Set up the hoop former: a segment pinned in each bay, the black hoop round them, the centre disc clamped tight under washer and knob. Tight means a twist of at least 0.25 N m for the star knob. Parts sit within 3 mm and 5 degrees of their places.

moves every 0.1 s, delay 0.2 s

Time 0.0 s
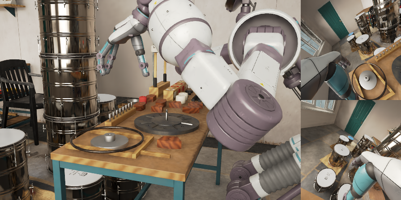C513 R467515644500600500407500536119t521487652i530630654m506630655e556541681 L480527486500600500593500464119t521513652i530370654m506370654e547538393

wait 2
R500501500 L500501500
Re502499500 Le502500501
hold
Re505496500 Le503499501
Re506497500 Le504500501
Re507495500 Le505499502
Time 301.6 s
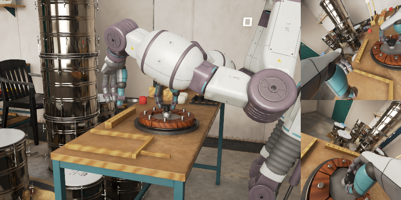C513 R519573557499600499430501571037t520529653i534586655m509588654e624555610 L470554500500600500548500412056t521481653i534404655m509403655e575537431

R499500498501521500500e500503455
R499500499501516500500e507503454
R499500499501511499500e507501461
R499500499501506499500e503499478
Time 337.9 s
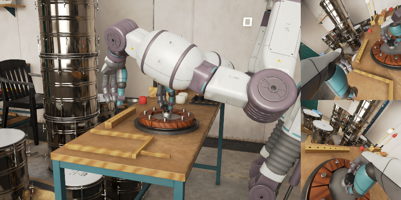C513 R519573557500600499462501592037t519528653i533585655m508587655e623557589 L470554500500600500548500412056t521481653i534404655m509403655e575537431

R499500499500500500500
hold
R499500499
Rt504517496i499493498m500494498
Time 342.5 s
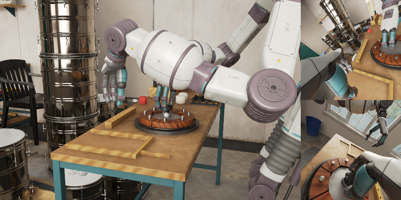C513 R519573558499600501454501411061t522517653i534599655m509599655e607525663 L470554500500600500548500412056t521481653i534404655m509403655e575537431

R498500500499461498500
R499500499500461498500
R498499499500462499500
R498499499500462499500
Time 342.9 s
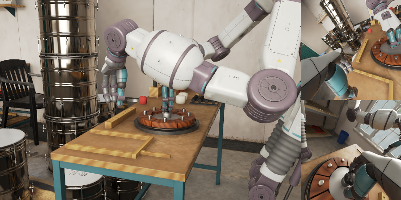C513 R519573559499600500507500400061t522517653i534599655m509599655e593517662 L470554500500600500548500412056t521481653i534404655m509403655e575537431

R498499499500461499500
R499500499501461499500
R498500498501461499500e461479475
R498500498501462500500e463478476
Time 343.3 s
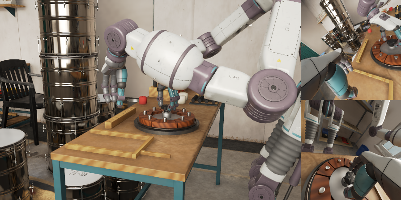C513 R519573559499600499558500419061t522517653i534599655m509599655e579512654 L470554500500600500548500412056t521481653i534404655m509403655e575537431

R498499499501465500500
R500500499501469499500
R500499499501476499500
R499499499501484500500
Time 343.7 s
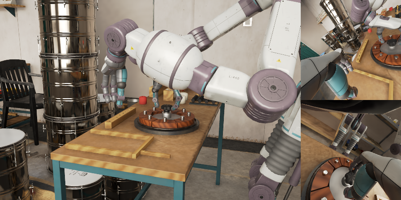C513 R518573558499600499591500459061t522517653i534599655m509599655e566505645 L470554500500600500548500412056t521481653i534404655m509403655e575537431

R500500499501491500500
hold
hold
R500501499t500503501i500498500m500498500
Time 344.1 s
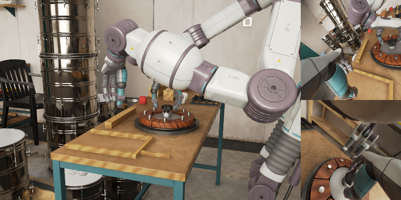C513 R518573558500600499599500484061t522517653i534599655m509599655e561503640 L470554500500600500548500412056t521481653i534404655m509403655e575537431

R501503499t500506501i500495500m500494500
Rt500509500i500491500m500491500
Rt500511500i500490500m500489500
Rt500511500i500489500m500489500
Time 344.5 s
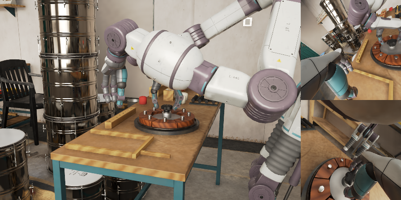C513 R518573558500600500599500484057t522520654i534597655m509597655e561503640 L470554500500600500548500412056t521481653i534404655m509403655e575537431

Rt500510500i500499500m500500499
R499500500t500501499i500497499m500497498
Rt501509497i499494498m500493497
Rt501516495i499488497m500488496
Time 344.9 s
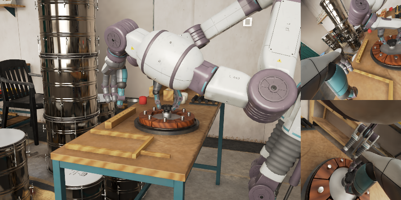C513 R519574558500600500599500484039t522529654i534589655m509590656e561503640 L470554500500600500548500412056t521481653i534404655m509403655e575537431

Rt501519495i498488497m499487496
R499499500500503500500i499488498
R499499500500506500500
R499499500500510500500m500488497
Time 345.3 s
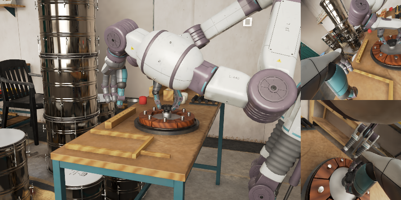C513 R519574558500600500599500484038t522531653i534589654m509589654e561503640 L470554500500600500548500412056t521481653i534404655m509403655e575537431

R499499500500514501500
R500499501500517501500
R500499501500519500500e512504514
R499499501499520500500
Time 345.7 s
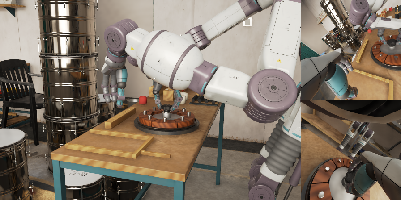C513 R519574558500600500595500469037t521531653i535588655m509589655e563504642 L470554500500600500548500412056t521481653i534404655m509403655e575537431

R499499501499521500500
R500499500500521501500
R500500500500520501500
R500499500500520501500t503519495
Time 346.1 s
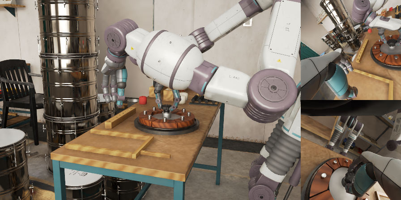C513 R519574558501600500582500443037t521531653i535588655m509589655e569507647 L470554500500600500548500412056t521481653i534404655m509403655e575537431

R500499501499521500500
R500500500499520500500
R500500501500520500500e517504515
R500500500500520501500e517503515
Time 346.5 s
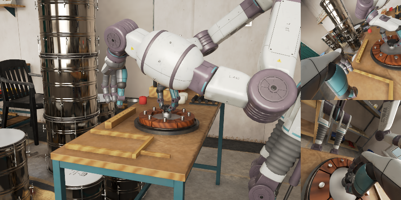C513 R519574558501600500563500422037t521530653i535587655m509589655e576510652 L470554500500600500548500412056t521481653i534404655m509403655e575537431

R500500501500520501500
R500500501499520501500
R500500501499521500500
R500500500500521500500
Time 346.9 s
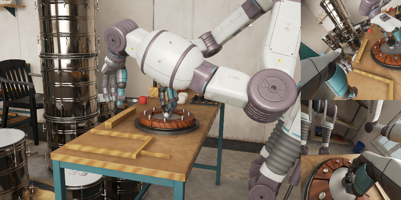C513 R519574558500600500539500408037t521530653i535587655m509588655e582512658 L470554500500600500548500412056t521481653i534404655m509403655e575537431

R500500500500520500500t504520495i497489497
R500500500500520501500
R500500500500520501500
R500500500500518501500t506520495i498490498
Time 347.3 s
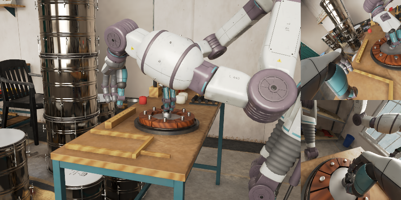C513 R519574558501600500511500401037t520530653i535587655m509588655e590515662 L470554500500600500548500412056t521481653i534404655m509403655e575537431

R500500500500516500500
R499500500500513500500
R499500500500510501500
Rt509520495
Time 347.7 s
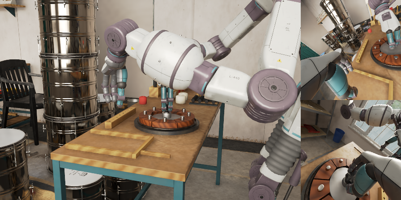C513 R520574558501600500487500401037t518530653i535587654m509588655e596517665 L470554500500600500548500412056t521481653i534404655m509403655e575537431

hold
hold
R500500500500504500500
R500500500500507500500
R500500500500510500500t510521495
